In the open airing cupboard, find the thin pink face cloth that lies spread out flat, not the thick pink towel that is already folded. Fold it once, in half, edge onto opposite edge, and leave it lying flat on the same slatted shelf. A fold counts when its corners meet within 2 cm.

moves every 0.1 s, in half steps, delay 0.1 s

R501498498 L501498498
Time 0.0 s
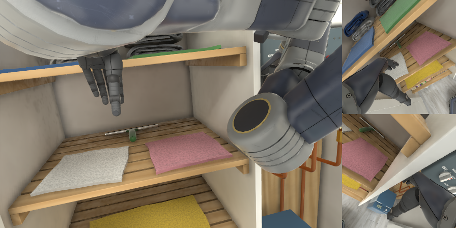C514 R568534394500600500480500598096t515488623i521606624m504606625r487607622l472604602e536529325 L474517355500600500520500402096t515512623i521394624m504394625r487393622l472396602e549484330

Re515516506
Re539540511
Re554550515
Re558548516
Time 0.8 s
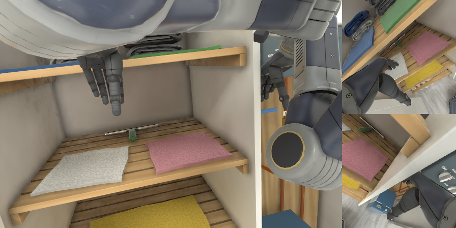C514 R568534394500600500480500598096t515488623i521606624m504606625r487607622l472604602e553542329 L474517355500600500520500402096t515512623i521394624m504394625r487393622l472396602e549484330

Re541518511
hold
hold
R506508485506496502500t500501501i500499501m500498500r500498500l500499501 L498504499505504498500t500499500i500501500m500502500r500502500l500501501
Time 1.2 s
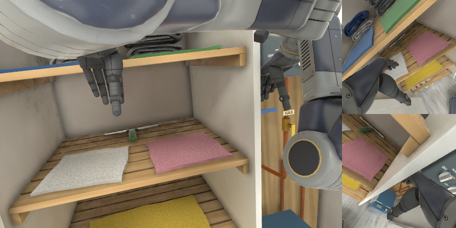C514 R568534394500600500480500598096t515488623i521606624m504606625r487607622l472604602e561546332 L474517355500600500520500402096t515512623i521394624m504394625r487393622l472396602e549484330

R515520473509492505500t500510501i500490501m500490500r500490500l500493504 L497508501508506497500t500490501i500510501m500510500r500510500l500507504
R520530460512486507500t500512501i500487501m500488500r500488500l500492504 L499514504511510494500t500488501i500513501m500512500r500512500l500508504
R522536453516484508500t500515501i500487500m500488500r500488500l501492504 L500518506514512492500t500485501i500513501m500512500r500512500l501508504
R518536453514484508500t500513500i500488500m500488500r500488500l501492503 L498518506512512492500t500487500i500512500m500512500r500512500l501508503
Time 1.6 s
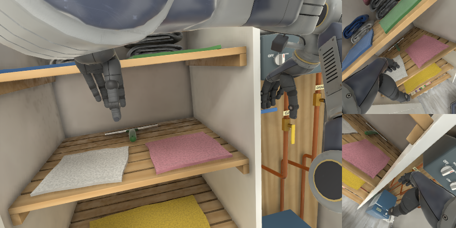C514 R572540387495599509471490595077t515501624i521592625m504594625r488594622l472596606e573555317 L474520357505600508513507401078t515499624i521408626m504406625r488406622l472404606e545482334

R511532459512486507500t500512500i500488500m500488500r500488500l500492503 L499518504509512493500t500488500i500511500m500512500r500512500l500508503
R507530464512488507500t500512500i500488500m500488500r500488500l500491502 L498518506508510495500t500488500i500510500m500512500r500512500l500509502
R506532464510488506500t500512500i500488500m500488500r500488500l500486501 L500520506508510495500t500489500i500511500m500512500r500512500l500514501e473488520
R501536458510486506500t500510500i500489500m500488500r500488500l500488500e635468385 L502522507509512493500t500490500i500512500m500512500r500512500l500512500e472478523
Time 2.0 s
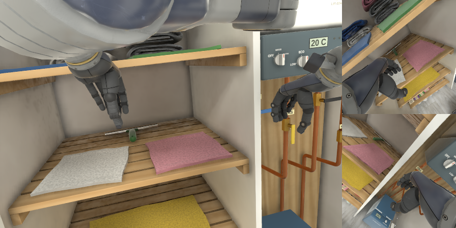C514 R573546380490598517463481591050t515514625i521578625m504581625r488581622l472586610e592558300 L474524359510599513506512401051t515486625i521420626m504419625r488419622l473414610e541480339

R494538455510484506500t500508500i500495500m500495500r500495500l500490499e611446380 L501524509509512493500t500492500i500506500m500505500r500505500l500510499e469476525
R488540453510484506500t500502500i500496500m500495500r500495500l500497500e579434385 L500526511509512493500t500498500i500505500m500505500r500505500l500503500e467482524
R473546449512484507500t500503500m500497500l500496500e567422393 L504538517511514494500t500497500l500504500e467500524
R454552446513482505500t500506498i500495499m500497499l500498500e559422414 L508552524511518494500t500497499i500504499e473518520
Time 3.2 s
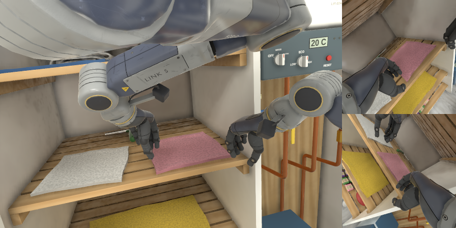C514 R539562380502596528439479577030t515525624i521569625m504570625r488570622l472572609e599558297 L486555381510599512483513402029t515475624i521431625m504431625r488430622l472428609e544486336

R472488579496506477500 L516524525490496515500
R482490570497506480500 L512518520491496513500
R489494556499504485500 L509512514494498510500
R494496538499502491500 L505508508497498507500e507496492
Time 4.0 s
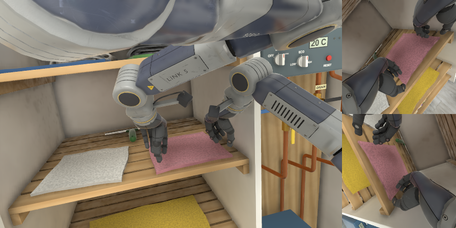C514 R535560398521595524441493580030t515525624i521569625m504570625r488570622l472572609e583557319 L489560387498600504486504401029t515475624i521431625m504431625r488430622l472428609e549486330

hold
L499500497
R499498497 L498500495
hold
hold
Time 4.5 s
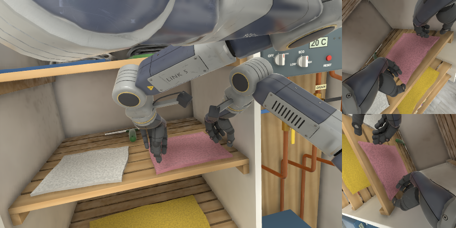C514 R535560398520595524441493580030t515525624i521569625m504570625r488570622l472572609e583557319 L489560387498600504486504401029t515475624i521431625m504431625r488430622l472428609e549487330

hold
R498512510497506501500 L499512508500504500500
R498528523494510504500 L497528518500508500500
R498538527496510505500 L494538521500508500500
R498542521497510503500 L495542518500506500500
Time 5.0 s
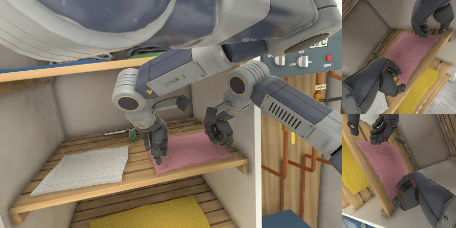C514 R535564401520596520445494583030t515525624i521569625m504570625r488570622l472572609e583557320 L488564389498600504482503402030t515475624i521431625m504431625r488430622l472428609e546491333

R500538511497508503500 L498536510e487520510
R501528503 L499526502
R501518498 L499518497
R501512498 L501514498
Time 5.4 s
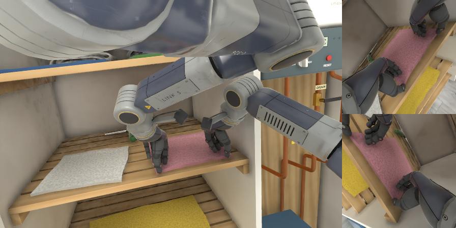C514 R534572404519597518448494585030t515525624i521569625m504570625r488570622l472572609e583557319 L488572392498600504480503402029t515475624i521431625m504431625r488430622l472428609e544495334

hold
hold
Rt501499500 Lt500501500
hold
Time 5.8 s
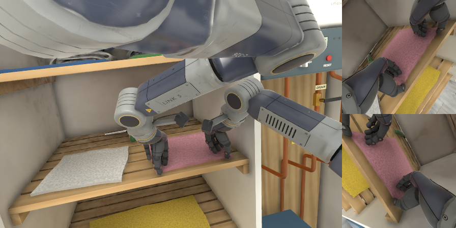C514 R534572404519597519448494585030t514525624i521569625m504570625r488570622l472572609e583557319 L488572392498600505480504402029t515475624i521431625m504431625r488430622l472428609e544495334

Rt501502500i500497500m500497500r500498500l500497500 Lt500498500i500502500m500502500r500503500l500503500
R501508498t501504500i500499500m500499500r500495500l500494500 L501508498t500496500i500501500m500500501r500505500l500505500
R501506498t501509498i500497499m500498499 L501506498t501492499i500503500m500501500
Rt502513497i500494499m500497499r500496500l500496500 Lt501488497i500505499m500502499r500503500l500503500
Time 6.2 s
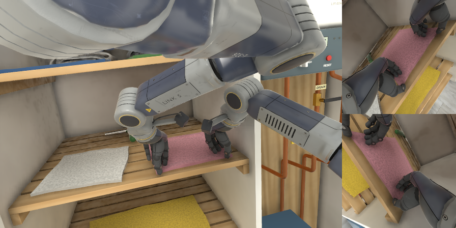C514 R534572404519597518449494585028t514525624i521569625m504568625r488566622l472568609e583557319 L488572392498600504480504402028t515474624i521432625m504432625r488434622l472432609e544495334

L501506496t501490497i500505499m500503499r500502500l500502500
R500504494 L502506494i500505499r500502500l500502500
R500504494t500503500i500496499m500498500r500498500l500498500 Lt500497500
Rr500498500 Lr500501500l500501500
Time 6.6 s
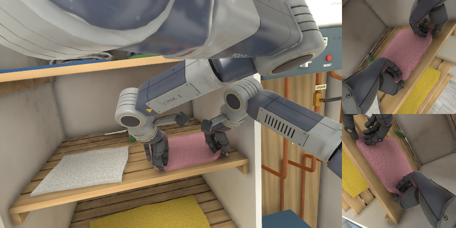C514 R534572404518597519448493585012t516537621i521564624m504565624r488563622l472565609e583557319 L488572393498600505480504402013t516463621i521436624m504435624r488437622l472435609e544495334

Ri500496500m500498500r500498500 Lm500501501r500501500l500501500
Rt500502500r500498500l500498500 Lt500498500i500503500m500502501r500502500l500502500
Ri500496500m500498500r500498500 L502504494
Rt500503500i500496499m500498500r500498500l500498500 Lt500498500i500504500m500502500r500502500l500502500
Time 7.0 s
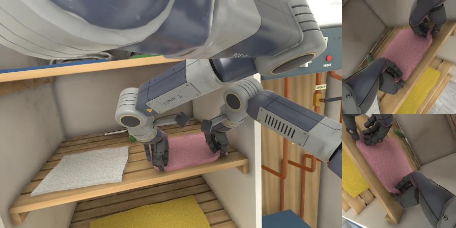C514 R534572404518597519448493585008t516539622i520562625m504563624r488561622l472562609e583557319 L488572392498600505480504402010t516462622i521437624m504436624r488439622l472437609e545495334

R500506496i500496499m500498500r500498500l500498500 L502506494t500498500m500502500r500502500l500502500
Rt500503499r500498500l500498500 Lt500497500i500504500m500502500r500502500l500502500
Ri500496499m500498499r500498500l500498500 Lt500497499i500504499m500502500r500502500l500502500
Rr500498500 Lt500497499i500504499m500503500r500502500l500502500
Rm500498500 Lt500497499i500504499r500502500l500502500
hold
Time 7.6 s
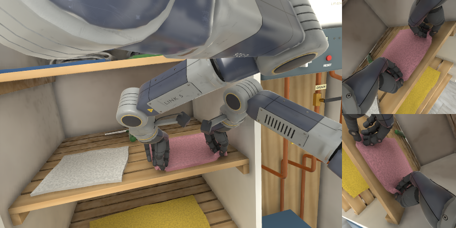C514 R534572404518597519448493585004t516541622i520560624m504560624r488557622l472559609e583557319 L489572392498600505480504402003t516459622i521441624m504440624r488443622l472441609e545495334

Lr500501500
Lt500497499m500502500r500501500l500501500
R502502494l501499500 L498504495i500503499
R503494493 L499496491r500501500
R502484488 L499486487
R502470484t500501500i500498500 L501470481i500503500
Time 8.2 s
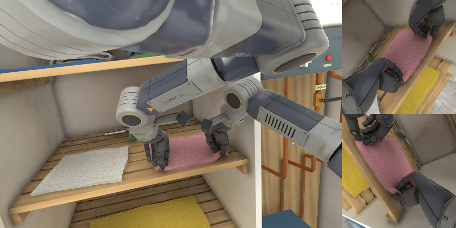C514 R534571403519597518448494585004t516540622i520559624m504559624r488557622l473558609e583557319 L489571391498600504480504402000t516457621i521442624m504442624r488444622l472442609e545495333

R503458475t499498501i500500501m500501500 L504458474l501501500e509472493
R507452464503500499500t499497501r500499500 L504452463503500499500r500501500e515466489
R510452457t500499501m500500501l500499500 L505452455503498499500t500498500i500503499m500501500
R509462461502500501500m500499500 L505460459501498498500l500501500
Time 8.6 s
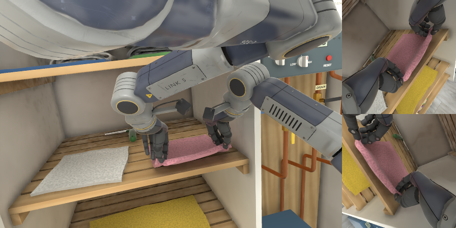C514 R536561396519596519448493585007t515538623i520559625m504560625r488556622l473558609e583557318 L490561384498600505481505402000t516457621i521443624m504442624r488445622l473443609e549488330

R507472471t500502500i500498500r500499500 L503472469501498498500t500497500r500501500
R502486484t500504499i500497499m500498499r500499500l500499500 L500486483i500502500m500501500l500501500
R500496494t499499501i501498500m500498500r500496500l500497500 Lt500497499m500501500r500501500l500501500
Rt499500502i501497501m500497501r500495500l500495500 Lt499505502i500499501m500501501r500503500l500504500
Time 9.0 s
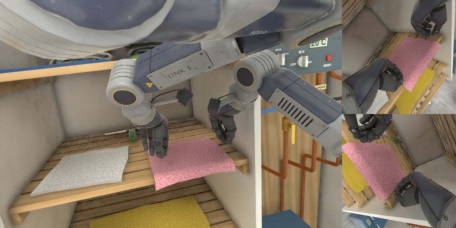C514 R537557392519596520448492585002t516541623i520557624m504558624r488555622l473557609e584557317 L490557380499600506482505402000t516456622i521444624m504443624r488445622l473444609e551486328

Rm500497501 L501500498t499503503i500502501m500503501r500504500
Rt500503500i500496500m500496500l500498500 L501500496i500503501m500504501r500503500
Rt500504500i500495500m500495500 Lt500498501i500504500m500505500
Rt500503499i500498499m500500499 Lt500498499i500502499m500501499
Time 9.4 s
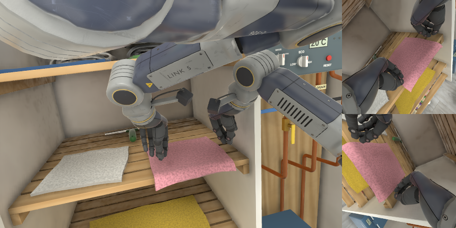C514 R537557392519596520448493585000t515541624i521554626m504554625r488551622l473553609e584557317 L490557380499600506482505402000t515459625i521446626m504447626r488449622l473447609e551486328

Rt501507498i499496498m500499499 Lt501493498i500504499m500501499
Rt501512496i499494497m500498499 Lt501489496i499506498m500502499
Rt501507498i499496499m500498500 Lt501489496
Rt501504499i500497499m500499500 Lt501497499i500503499m500501500
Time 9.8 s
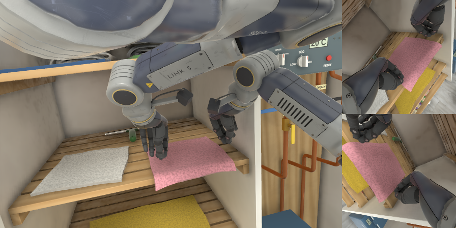C514 R537557392519596520448493585000t514544624i521553625m504553625r488550622l472553609e584557317 L490557380499600505482505402000t515457624i521447626m504448625r488449622l473447609e551486328

Rt501503499
Lt501497499
hold
R495502507503500503500t501503499i500497499m500501500r500501500l500501500 L499500497t500498499i499502499m500499500r500499500l500499500
R485508522508500507500t501497500i500501500m500503500r500505500l500505500 L494500498t500503500i499498499m500496500r500495500l500495500
R475514537509500510500t501491500i500506500m500507500r500508500l500506500 L491498496t500508501i500494500m500493501r500491500
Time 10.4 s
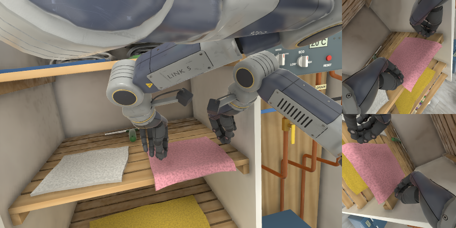C514 R535558395516596522449489585000t515543624i522553625m504554625r488552622l472554609e584557317 L490557380499600505482505402000t515458624i521446625m504447625r488448622l473446609e550487328

R463516550511500515500t500487500i500510500m500510500r500511500l500508500 L489498496t500512500i500490500m500490500r500489500l500492500
R453516561512500518500t500492500i500507500m500506500r500507500l500507500 L489500496t500509500i500493500m500493500r500493500l500493500
R442516568510500519500t500491500i500508500m500507500r500508500l500508500 L489500496t500509500i500493500m500492500r500492500l500493500
R435514569508500518500t500493500i500506500m500506500r500507500l500509500 L489500496i500495500l500492500
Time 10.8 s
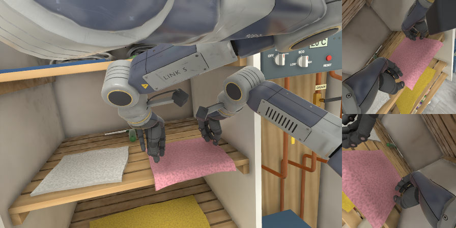C514 R526562407506596529450478584015t515532624i521562625m504562625r488562622l472563609e583557319 L488557379499600505482505402015t515468624i521438625m504438625r488438622l473438609e549487329

R433514568507498516500t500493500i500507500m500506500r500507500l500508500 L489498496t500507500i500494500m500494500r500494500l500491500e491496512
R429514567507498516500 L491498496r500496500l500494500
R429514567504498517500 L491500496
R436516559501496515500 L493500495
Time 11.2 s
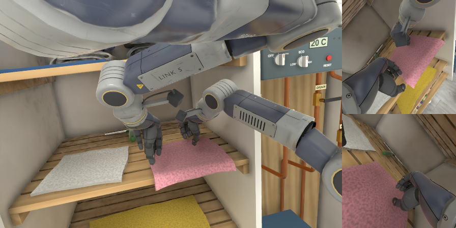C514 R508566425493594532453468582030t515525624i521569625m504569625r488570622l472571609e574551331 L485557379499600505482505402029t514476624i521431625m504431625r488430622l472429609e548487332

R450518547500496511500 L495498496
R466518532500498506500 L497498497
R482518514500500504500
R492514510 L499500497
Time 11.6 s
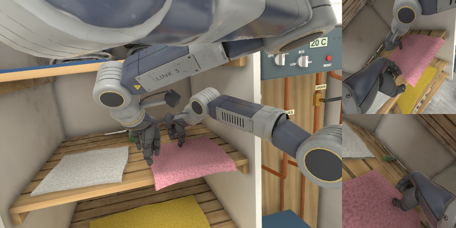C514 R500569433487594531453466582030t515524624i521570625m504569625r488570622l472572609e570547337 L484557379499600506482505402030t514476624i521431625m504431625r488430622l472429609e547488332

R494506517
R490506537t501499501
R486506559
R486506563
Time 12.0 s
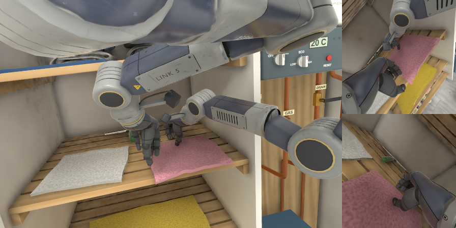C514 R498570439487594532454466582029t515525624i521570625m504569625r488570622l472572609e567544341 L484557379499600506482505402030t514476624i521431625m504431625r488430622l472429609e547488332

R489506550500500500500
R494500528t500497501
R502490507
R512480485
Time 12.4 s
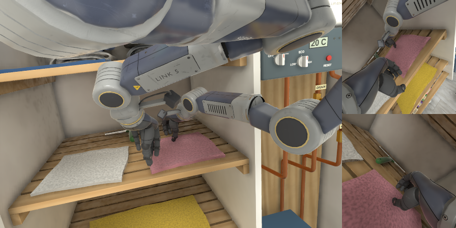C514 R496569448487594531454466582031t515524625i521570625m504569625r488570622l472572609e563536349 L484558379499600505482505402030t514476624i521431625m504431625r488430622l472429609e547488332

R526472465t500499500
R542472448501504498500t500501499 L503498499
R555482431500506496500 L502500501
R560490422498508493500 L501502503
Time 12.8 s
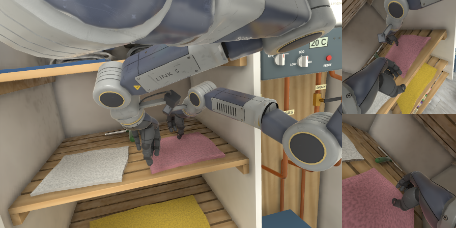C514 R504564438489594532455466583030t515524624i521570625m504569625r488570622l472572609e569545340 L484558379499600505482505402030t514476624i521431625m504431625r488430622l472429609e547488332

R560496422497508492500 L502504505
R560498422495510492500 L503504508500502500500
R560498422494510489500 L503506510
R558496422490510487500 L502506511499500502500
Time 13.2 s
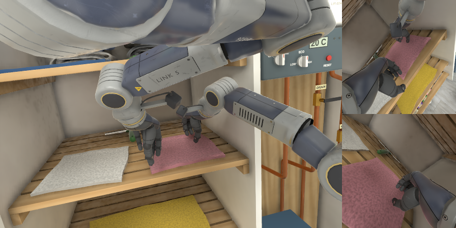C514 R516564423495595530459470586030t515524624i521570625m504569625r488570622l472572609e575552330 L485559381499600505481505402030t514476624i521431625m504431625r488430622l472429609e547488333

R558494422485510488500 L504508512
R554494427481510488500 L504508512
R547492434478508489500 L504508512498502499500
R535492449480506490500 L502506511
